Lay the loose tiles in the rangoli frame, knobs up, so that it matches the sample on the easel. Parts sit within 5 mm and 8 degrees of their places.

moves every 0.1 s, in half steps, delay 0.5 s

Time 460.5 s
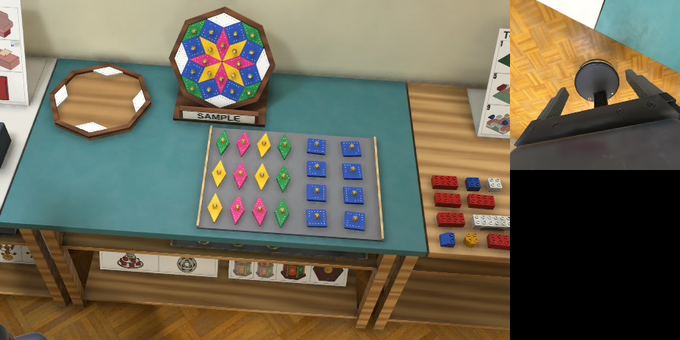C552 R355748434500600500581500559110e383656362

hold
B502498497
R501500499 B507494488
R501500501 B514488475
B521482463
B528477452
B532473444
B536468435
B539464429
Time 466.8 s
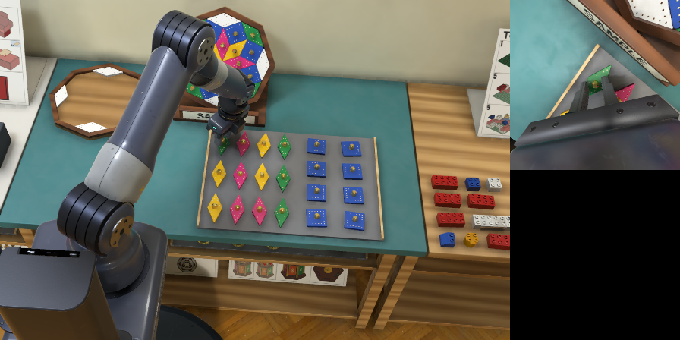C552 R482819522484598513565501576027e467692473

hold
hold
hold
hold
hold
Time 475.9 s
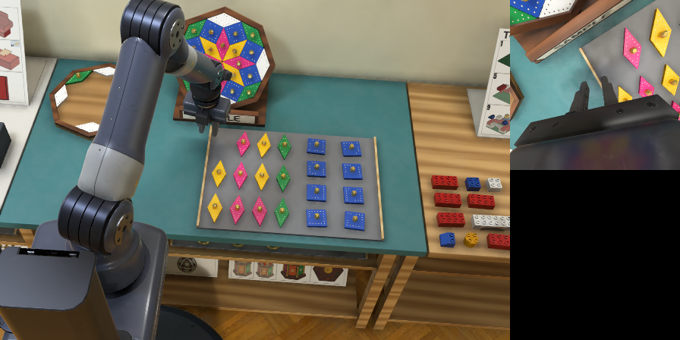C552 R477809520502600509596501472026e455681470

R592516498497510500500
R568518498499508499500
R548520500499506499500
R527516500500504500500
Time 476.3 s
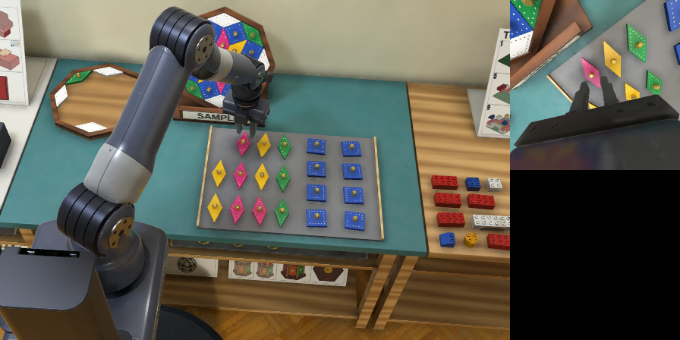C552 R501809520502600507593501464026e468688468

R510506499
hold
R499498499
hold
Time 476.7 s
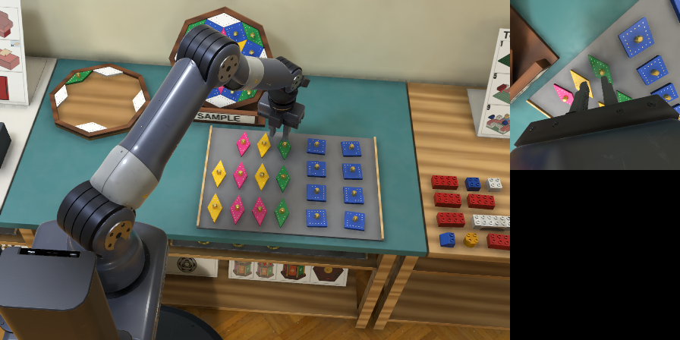C552 R520811520502600505591500458026e479698468

hold
hold
R496498498
hold
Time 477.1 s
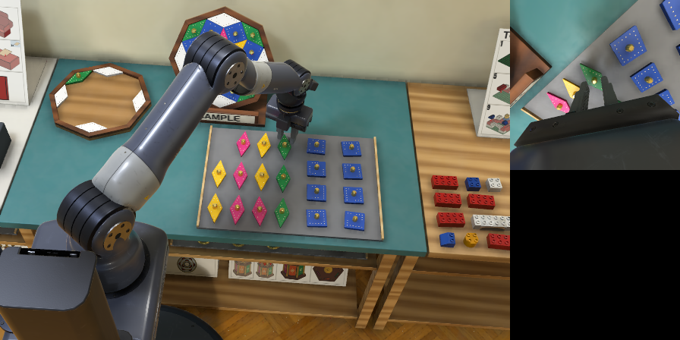C552 R526814520502600505590500456026e481701469

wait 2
R497512497
R496524496
R496526496
R496520498
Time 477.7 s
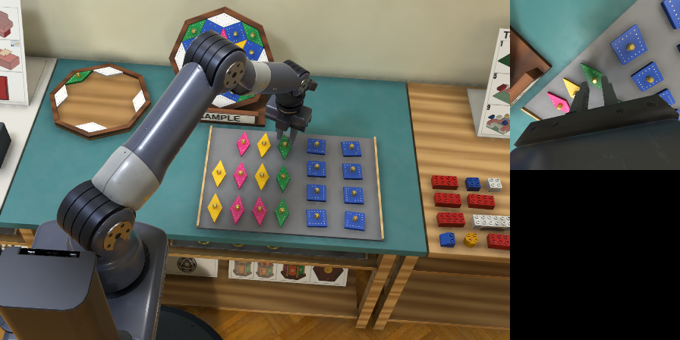C552 R525814520502600505590500456026e481701469

R497510500
hold
hold
R500498497500500500475
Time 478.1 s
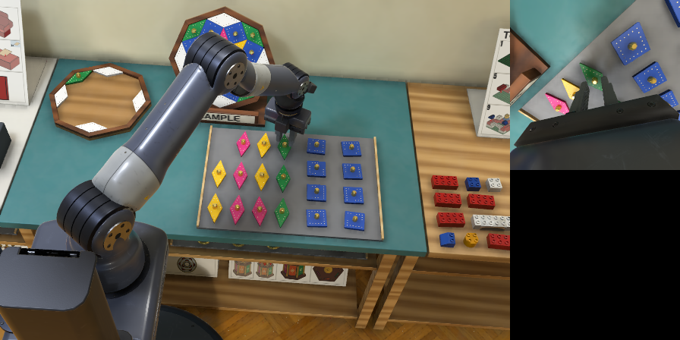C552 R525817519502600505590500456026e482702469

hold
hold
hold
hold
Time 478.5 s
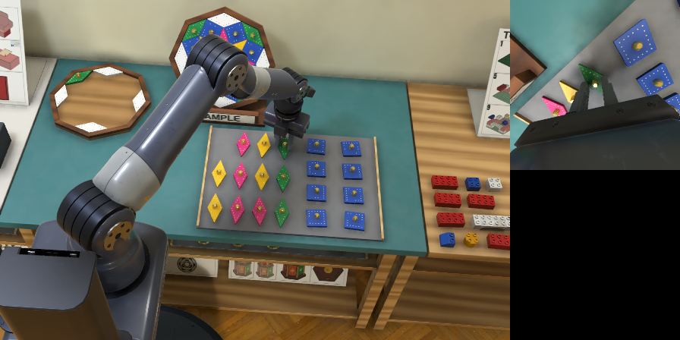C552 R525820519502600505590500456026e482704470

hold
R497484500
R494468500
R485462498500498500500
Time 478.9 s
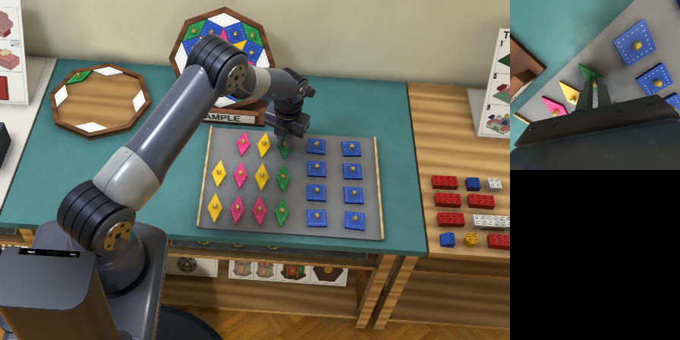C552 R525820519502600504590500456012e482704470

R468466494500494500500
R445468493500488500500
R425472492500486500500
R407480492500486500500
R394488493500484500500
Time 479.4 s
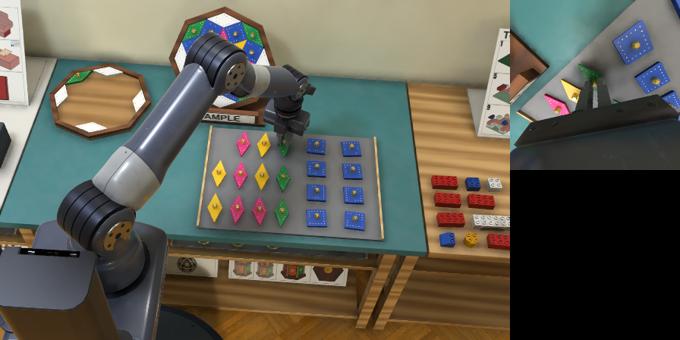C552 R524818519502600505590500455011e481701469

R388494495500484500500
R387498496500484500500
R390500499499484501500
R389500502500484503500
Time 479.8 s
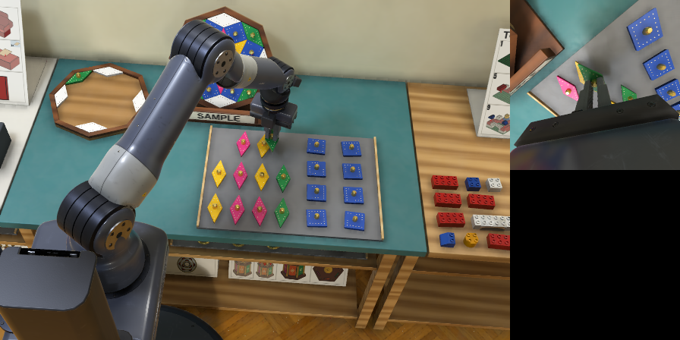C552 R513810518502600505593500462011e475692468

R389498508501486501500
R390498512500486500500
R390498518500484500500
R392500524501484501500
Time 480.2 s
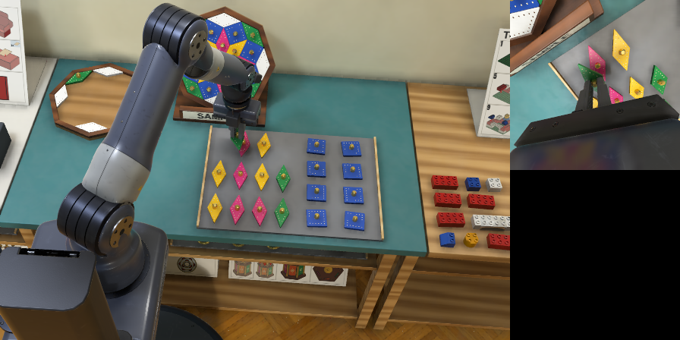C552 R490809517502600505596499474011e462684468

R395498532500484503500
R401498540499484501500
R404498551500484500500
R409500557501486501500
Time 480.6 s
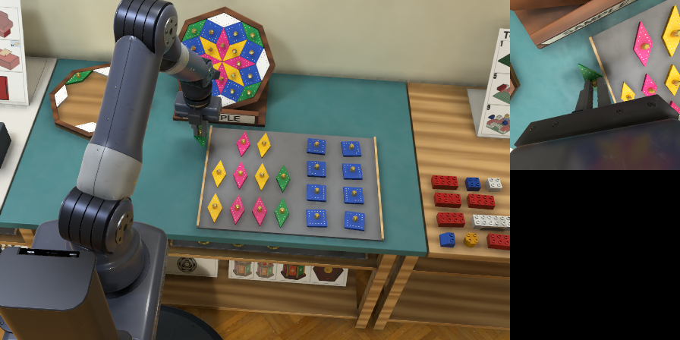C552 R468809519501600505599500483011e449680471

R420498566501486501500
R429498577501484501500
R438498587501484501500
R448500595501484501500
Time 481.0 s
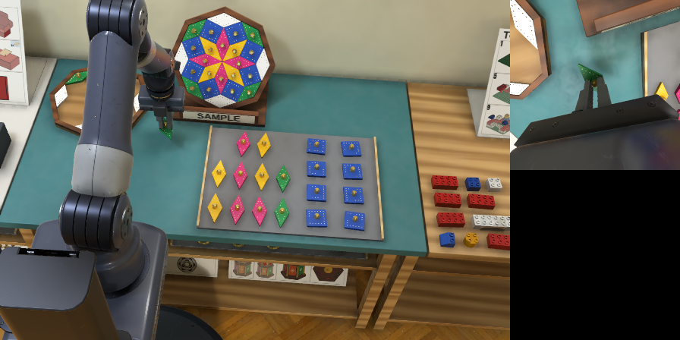C552 R442808526501600505600500497011e436681475

R462498601500486500500
R476498605500486500500
R489502599501484501500
R500508584503484500500
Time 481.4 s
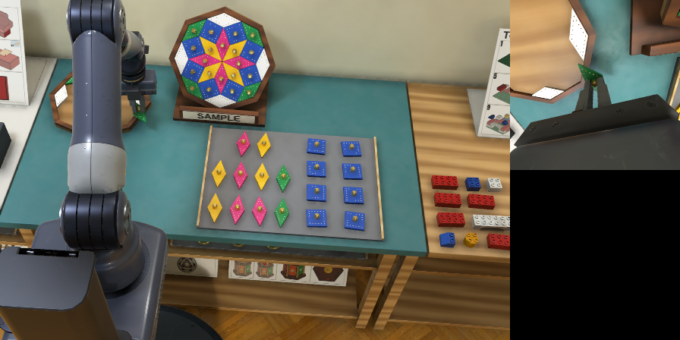C552 R424808541500600505600500509011e426687481

R506512564503488500500
R506516543503492500500
R506522524
R504524510
